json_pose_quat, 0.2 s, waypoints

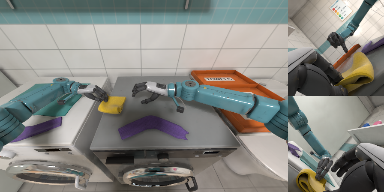R 552 24 92, 11 71 -69, 11 69 72, 42, tips 15 18 124, 21 75 125, 4 75 125. L 601 217 33, -3 -65 -76, 3 76 -65, 5, tips 15 -33 125, 22 -52 126, 7 -53 127. Base. Head 0 40. Camera 209 0 394, 76 0 -65, 0 -100 0
{"right": {"position": [0.552, 0.024, 0.092], "rotation": [0.030, 0.073, 0.917, 0.390], "gripper": 0.042, "thumb": [0.015, 0.018, 0.124], "index": [0.021, 0.075, 0.125], "middle": [0.004, 0.075, 0.125]}, "left": {"position": [0.601, 0.217, 0.033], "rotation": [0.006, -0.020, -0.938, 0.346], "gripper": 0.005, "thumb": [0.015, -0.033, 0.125], "index": [0.022, -0.052, 0.126], "middle": [0.007, -0.053, 0.127]}, "base": [0.000, 0.000, 0.000], "head": [0.000, 0.701]}

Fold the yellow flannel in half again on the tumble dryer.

{"right": {"position": [0.549, 0.030, 0.088], "gripper": 0.035, "thumb": [0.015, 0.023, 0.124], "index": [0.021, 0.071, 0.125], "middle": [0.004, 0.071, 0.125]}, "left": {"gripper": 0.000, "thumb": [0.020, -0.071, 0.108], "index": [0.018, -0.027, 0.113], "middle": [0.005, -0.038, 0.119]}, "head": [0.002, 0.701]}
